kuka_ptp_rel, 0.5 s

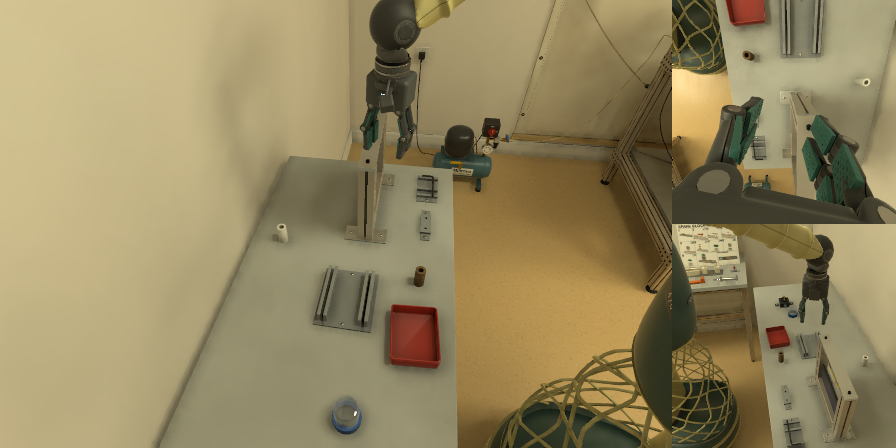R joints 149 25 27 106 140 59 134, 707 -188 321, 1 0 -100, 99 -13 1, 60. Torso joints 631. Base. Camera 530 510 799, 28 -65 -71, -93 -36 -3

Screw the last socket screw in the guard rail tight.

PTP_REL {A1 3.19, A2 0.47, A3 0.10, A4 4.07, A5 0.35, A6 -0.30, A7 1.91}
